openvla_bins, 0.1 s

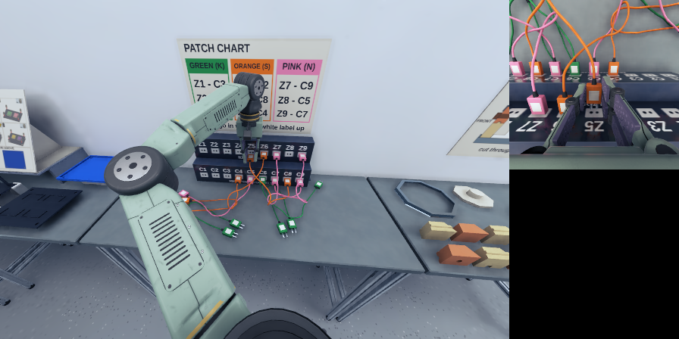R -16 -49 643, 0 78 62, -100 -5 7, 24. Base. Camera 1360, 0 -78 -62

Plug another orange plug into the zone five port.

128 126 130 128 128 128 0 128 128 128
